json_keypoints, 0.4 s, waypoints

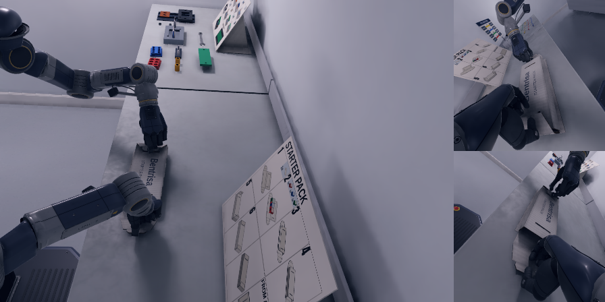R 463 -157 852, -2 -14 -99, 14 98 -14, 6, tips 17 32 106, 18 62 108, 7 44 74, -10 40 66, -21 39 60. L 464 137 890, 2 -7 -100, -28 96 -7, 11, tips 18 -28 106, 18 -66 108, 6 -43 74, -10 -41 66, -22 -39 60. Base. Camera 571 -806 1634, 12 78 -61, 99 -7 10
{"right": {"points": [465.2, -141.0, 970.4, 461.3, -170.0, 853.3, 464.9, -144.8, 849.7], "thumb": [17.4, 32.3, 105.9], "index": [17.7, 62.5, 108.0], "middle": [6.5, 43.6, 74.3], "ring": [-9.8, 40.1, 66.2], "little": [-21.4, 38.9, 59.6]}, "left": {"points": [461.1, 145.0, 1009.8, 459.5, 151.5, 889.0, 468.2, 121.5, 891.3], "thumb": [17.7, -28.3, 106.1], "index": [17.5, -65.8, 107.7], "middle": [6.1, -43.5, 74.1], "ring": [-9.8, -40.7, 66.1], "little": [-21.5, -39.4, 59.5]}, "base": [0.0, 0.0, 0.000]}

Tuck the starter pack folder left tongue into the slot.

{"right": {"points": [464.9, -140.7, 961.9, 460.3, -173.5, 845.6, 464.3, -145.0, 841.1], "thumb": [17.3, 32.3, 106.4], "index": [16.7, 68.5, 112.0], "middle": [5.7, 43.2, 74.1], "ring": [-9.8, 40.1, 66.4], "little": [-21.5, 39.4, 58.9]}, "left": {"points": [461.7, 147.2, 1003.6, 459.9, 153.9, 882.7, 468.8, 123.4, 885.1], "thumb": [17.4, -28.4, 106.4], "index": [17.4, -65.3, 107.9], "middle": [6.1, -43.6, 73.4], "ring": [-9.8, -40.7, 65.3], "little": [-21.1, -39.5, 58.6]}, "base": [0.1, 0.2, 0.000]}
